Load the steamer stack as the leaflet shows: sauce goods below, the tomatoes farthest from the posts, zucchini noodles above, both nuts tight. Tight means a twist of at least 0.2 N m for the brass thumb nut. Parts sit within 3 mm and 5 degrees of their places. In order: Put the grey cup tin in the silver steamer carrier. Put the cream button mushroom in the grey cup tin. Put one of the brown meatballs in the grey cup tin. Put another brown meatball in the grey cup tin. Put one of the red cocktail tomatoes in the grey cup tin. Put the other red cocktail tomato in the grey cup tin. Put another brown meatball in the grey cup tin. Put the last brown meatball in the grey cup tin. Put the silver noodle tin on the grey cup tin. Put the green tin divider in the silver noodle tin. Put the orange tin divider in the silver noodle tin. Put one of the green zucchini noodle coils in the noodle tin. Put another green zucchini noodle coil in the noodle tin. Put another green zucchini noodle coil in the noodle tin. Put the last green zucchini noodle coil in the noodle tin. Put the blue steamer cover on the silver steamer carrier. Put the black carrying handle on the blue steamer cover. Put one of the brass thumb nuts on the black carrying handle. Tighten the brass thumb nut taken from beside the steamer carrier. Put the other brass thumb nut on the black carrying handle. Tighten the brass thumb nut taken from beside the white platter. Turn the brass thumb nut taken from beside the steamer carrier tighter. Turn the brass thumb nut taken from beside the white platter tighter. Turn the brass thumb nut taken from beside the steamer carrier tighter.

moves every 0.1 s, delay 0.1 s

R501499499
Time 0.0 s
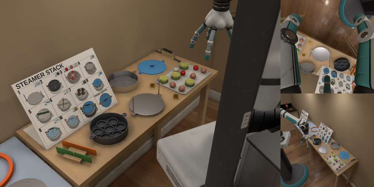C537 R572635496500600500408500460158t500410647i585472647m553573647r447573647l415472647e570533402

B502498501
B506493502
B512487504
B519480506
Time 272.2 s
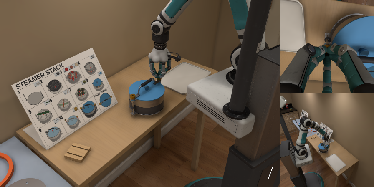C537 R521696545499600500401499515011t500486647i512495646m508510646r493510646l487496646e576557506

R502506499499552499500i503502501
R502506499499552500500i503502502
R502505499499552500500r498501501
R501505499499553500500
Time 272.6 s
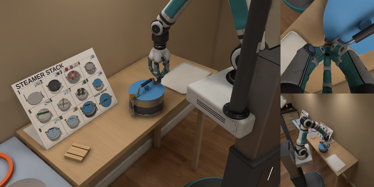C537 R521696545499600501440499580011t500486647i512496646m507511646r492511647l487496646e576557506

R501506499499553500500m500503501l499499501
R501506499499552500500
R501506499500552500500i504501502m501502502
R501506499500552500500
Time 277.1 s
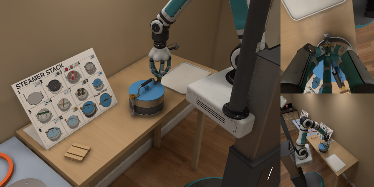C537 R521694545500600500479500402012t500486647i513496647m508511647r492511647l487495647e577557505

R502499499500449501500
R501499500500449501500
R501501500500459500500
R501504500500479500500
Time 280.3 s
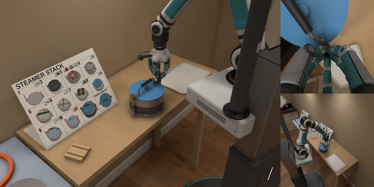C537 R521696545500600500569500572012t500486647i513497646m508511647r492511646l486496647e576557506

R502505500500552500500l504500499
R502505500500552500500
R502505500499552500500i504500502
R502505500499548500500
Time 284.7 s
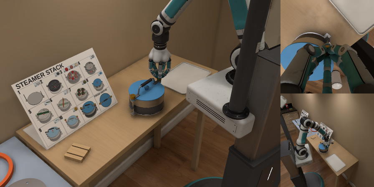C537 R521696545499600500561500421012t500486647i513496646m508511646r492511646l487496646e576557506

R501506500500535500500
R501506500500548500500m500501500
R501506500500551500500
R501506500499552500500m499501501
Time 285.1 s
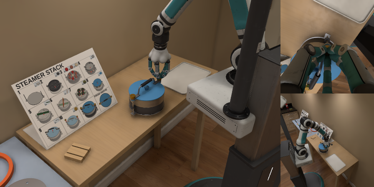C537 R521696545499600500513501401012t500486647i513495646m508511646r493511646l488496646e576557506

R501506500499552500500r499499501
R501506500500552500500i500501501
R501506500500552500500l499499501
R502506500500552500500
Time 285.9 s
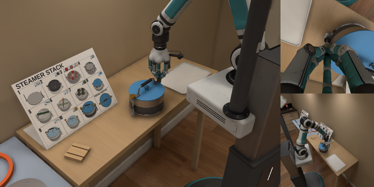C537 R521696545499600500401499485010t500486647i512495647m508510647r492510647l487495647e576557506

R502506500500552499500i502502501m499503501
R502506500500552499500m500503501
R502506500499552500500r498501500
R502506500499552500500
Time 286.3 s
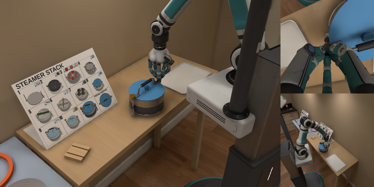C537 R521696545500600501419499558011t500486647i512495647m507510647r492510647l487496647e576557506

R502506500499552500500
R502506500500552500500
R502506500500552500500i503502501
R502506499499552500500
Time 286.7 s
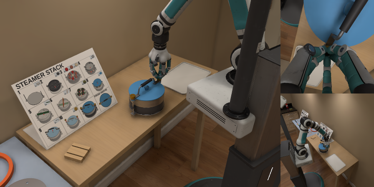C537 R521696545500600501483499598012t500486647i512496647m507511647r491511646l487496647e576557506

R502506500499553500500
R502506500500553500500r500500501l499499501
R502505499500552500500m501502501
R502505499499552500500i503501501
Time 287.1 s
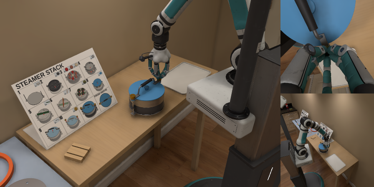C537 R521696545500600501557500582012t500486647i512496647m508511647r492511647l487496646e576557506

R501506500499552500500l498499501
R501506500500552500500
R501505499500552500500i503501501
R501505500500552500500
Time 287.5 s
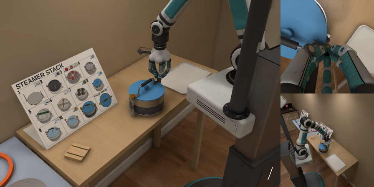C537 R521697545500600500598500519012t500486647i513496647m508511647r492511647l488496646e576557506

R501505500500546500500
R502505500500526501500l498499501
Ri503500501
R501505500500502500500
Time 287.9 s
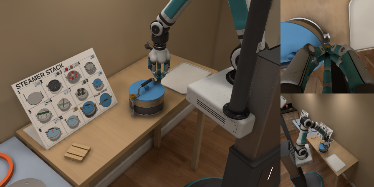C537 R521697545500600500595500468012t500486647i513496647m508511647r492511647l488496647e576557506

Rl498499501
Ri502500501
R501503500l497499501
R501498500
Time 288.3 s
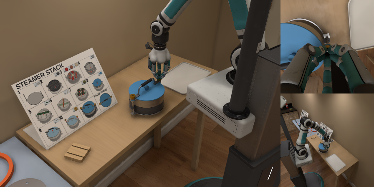C537 R521697545500600500595500467012t500486647i514496647m508511647r492511647l487496646e576557506

R502494500500494501500
R502494500500475501500i499499500m499500500l501500500
R502497500500457500500m500499499r500500499
R501499500500450500500
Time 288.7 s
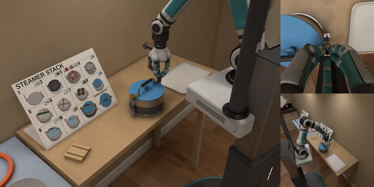C537 R521695545500600500600500502013t500486647i514496647m508512647r492511647l486495647e577557505

R501499500500449500500i499500499
R501499500500449500500m500499500
R501499500500449500500
R502500499500449500500
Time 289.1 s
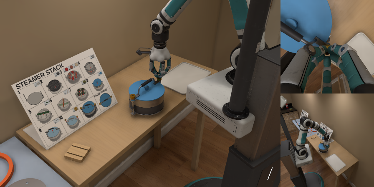C537 R521695545500600500570500572012t500486647i513496646m508511647r492511646l487495647e577557505

R502500499500449500500
R501499500500449500500
R501499500500450500500
R502499500500450500500
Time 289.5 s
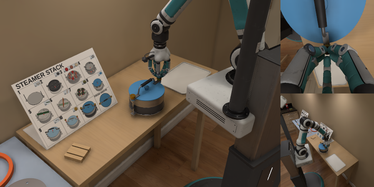C537 R521695545500600500500500600012t500486647i513496646m508511647r492511646l487495647e577557505

R502499500500449500500
R501499500500449500500
R501500500500449500500
R501500499500449500500
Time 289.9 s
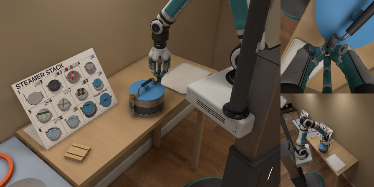C537 R521695545500600500430500571012t500486647i513496646m508511647r492511646l487495647e577557505

R502499499500449500500
R502499500500449500500
R501499500500449500500
R501499500500449500500
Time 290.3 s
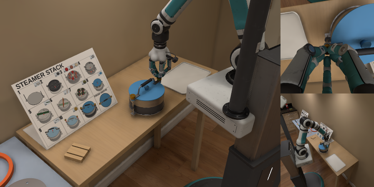C537 R521695545500600500400500502012t500486647i513496646m508511647r492511646l487495647e577557505

R501499500500449500500
R502499500500449500500
R502500499500449500500
R502500499500450500500
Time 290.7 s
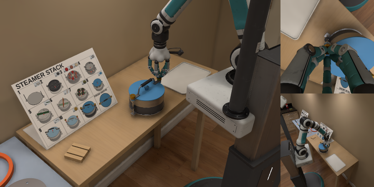C537 R521695545500600500428500431012t500486647i513496646m508511647r492511646l487495647e577557505

R501499500500450500500
R501499500500449501500
R501499500500449501500
R502499500500449500500
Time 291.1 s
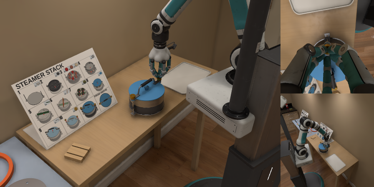C537 R521695545500600500496500400012t500486647i513496646m508511647r492511646l487495647e577557505

R502499500501449500500
R501500499501450500500
R501502499500466500500
R501505500
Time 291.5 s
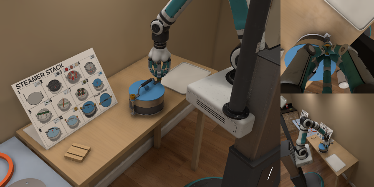C537 R521695545500600500559500420012t500486647i513496646m508511647r492511646l487495647e577557505

R502506500
R502506500
R502506500500517500500
R502506500500539500500
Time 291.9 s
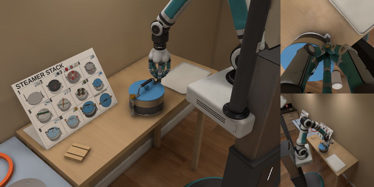C537 R521697545500600500553500415012t500486647i513495646m508510646r492511646l487496646e576557506

R502506500500550500500
R502506500500552500500i500501501m499501501
R502506499499552500500
R502506499499552500500
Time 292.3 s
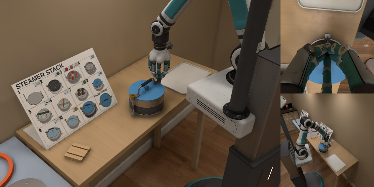C537 R521697545499600500480500402011t500486647i513495646m508510646r492511646l487496646e576557506

R502506499500552499500m499502501
R502506499500552499500
R502506499499552500500
R502506499499552500500m500503501
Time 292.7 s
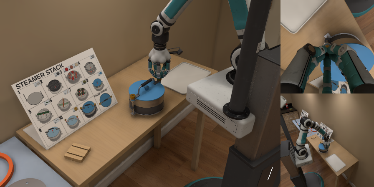C537 R521697545500600500417500444011t500486647i512495646m508510646r492511646l487496647e576557506

R502506499499552500500i501502501
R501506499500552500500
R501506499500552500500i502502501m500503501
R501506499499552500500l501499500
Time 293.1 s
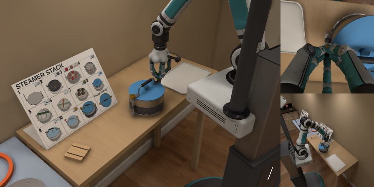C537 R521697545500600501402500518012t500486647i512495646m507510646r491511646l487496647e576557506

R501506500499552500500
R501506500499552500500r501499500
R501505499500552500500
R501505499500552500500i503502501
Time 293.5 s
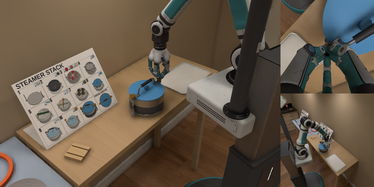C537 R521697545500600500442500582012t500486647i512496646m507511646r491511647l487496646e576557506

R501505500500552501500m501503502l502498501
R501505500500552501500
R501505500499552500500i503502502
R500506500499552500500
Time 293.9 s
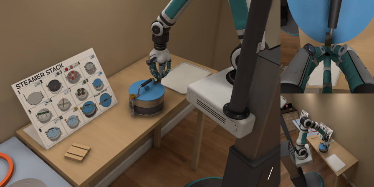C537 R521697545500600500516500599012t500486647i513497647m508511647r492511647l488496647e576557506

R500506500500552500500
R501506500500552501500m501503501
R501506500500552501500i503500501
R501506501500552500500r501498499l501497500
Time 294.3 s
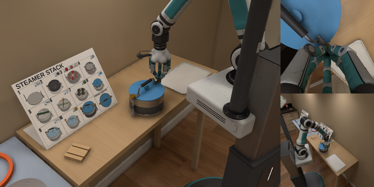C537 R521697545499600500580500560012t500486647i513497647m508511647r492512647l488497647e576557506

R501506501500552500500l500497500
R501506501500553500500r501498499
R502505501500553500500i503499501l500497500
R502505500500542500500
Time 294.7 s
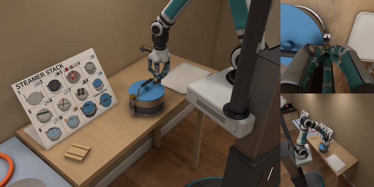C537 R521697545500600500599500486012t500486647i513497646m508511646r492511647l487496646e576558506

R502505500500522500500m502502502
hold
Rl500497501
hold
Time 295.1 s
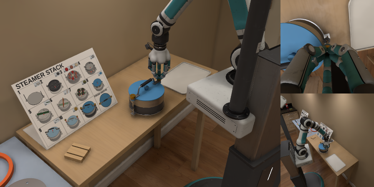C537 R521697545500600500595500467011t500486647i513496646m508510646r492511647l488496646e576557506

Rm502503502
R501502501
R502497501i502500502
R502493501500491500500
R501494500500470500500i499500500m500501500l500501500
R501497499500454500500i498500499m499499499r500501500
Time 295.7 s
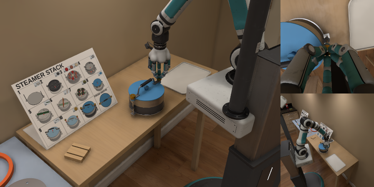C537 R521695545500600500598500479013t500486647i515496648m509513648r493510646l488494647e577557505

R501499499500449500500m499498499l500502500
R502500500500449500500m499498499
R502500500500449500500
R501499500500448500500
